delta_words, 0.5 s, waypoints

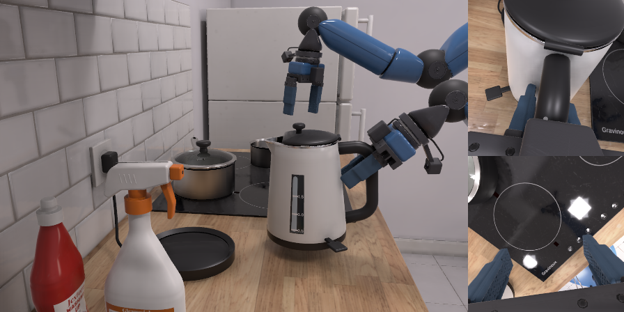R 180 174 1105, -9 100 1, 74 6 67, 94. L 219 250 756, -74 66 13, 17 0 99, 28. Camera 401, 0 26 96, 100 1 0

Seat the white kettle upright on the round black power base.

R right 1 up 1 tipaway 0 L right 2 up 6 away 1 tipleft 2 close 28
